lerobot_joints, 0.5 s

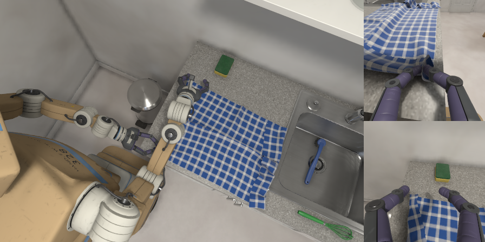R joints 17 -2 3 104 -10 -62 93, 578 -257 1064, 84 7 -54, 9 -100 0, 54, tips 0 -36 146, 0 35 147. L joints 36 -2 -86 78 -16 -18 128, 268 -219 940, 12 -86 -50, -99 -14 0, 0, tips 0 5 146, 0 -11 148. Torso joints 639. Camera 141 -389 1956, 27 12 -96, 43 -90 1
{"right_j1.pos": 16.7, "right_j2.pos": -1.9, "right_j3.pos": 2.7, "right_j4.pos": 103.7, "right_j5.pos": -10.0, "right_j6.pos": -62.4, "right_j7.pos": 93.0, "right_grip.pos": 43, "right_thumb_x.pos": 0.0, "right_thumb_y.pos": -35.7, "right_thumb_z.pos": 146.2, "right_index_x.pos": 0.0, "right_index_y.pos": 34.6, "right_index_z.pos": 146.6, "left_j1.pos": 36.3, "left_j2.pos": -2.0, "left_j3.pos": -85.8, "left_j4.pos": 77.6, "left_j5.pos": -15.7, "left_j6.pos": -18.1, "left_j7.pos": 128.1, "left_grip.pos": 0, "left_thumb_x.pos": 0.0, "left_thumb_y.pos": 5.0, "left_thumb_z.pos": 146.5, "left_index_x.pos": 0.0, "left_index_y.pos": -10.8, "left_index_z.pos": 148.1, "t1.pos": 638.8}

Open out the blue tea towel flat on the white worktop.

{"right_j1.pos": 16.9, "right_j2.pos": -2.0, "right_j3.pos": 2.9, "right_j4.pos": 104.2, "right_j5.pos": -10.2, "right_j6.pos": -62.9, "right_j7.pos": 93.0, "right_grip.pos": 42, "right_thumb_x.pos": 0.0, "right_thumb_y.pos": -35.5, "right_thumb_z.pos": 146.2, "right_index_x.pos": 0.0, "right_index_y.pos": 34.5, "right_index_z.pos": 146.6, "left_j1.pos": 39.4, "left_j2.pos": -0.8, "left_j3.pos": -82.7, "left_j4.pos": 87.1, "left_j5.pos": -21.2, "left_j6.pos": -25.3, "left_j7.pos": 133.6, "left_grip.pos": 0, "left_thumb_x.pos": 0.0, "left_thumb_y.pos": -6.0, "left_thumb_z.pos": 141.4, "left_index_x.pos": 0.0, "left_index_y.pos": 7.1, "left_index_z.pos": 140.1, "t1.pos": 593.1}
